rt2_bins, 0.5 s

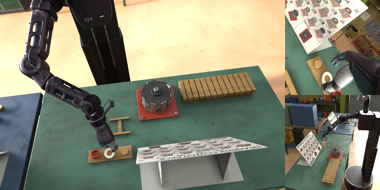R 606 -67 90, -1 0 -100, 98 20 -1, 58, tips 12 4 105, 20 75 105, 5 75 105, -8 34 55, -18 33 50. Base. Camera 987 17 912, -57 11 -81, 27 96 -6

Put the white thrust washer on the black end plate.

0 139 113 111 127 128 115 71 128 128 128 128 128 128 128 128 128 128 128 128 128 128 128 128 128 128
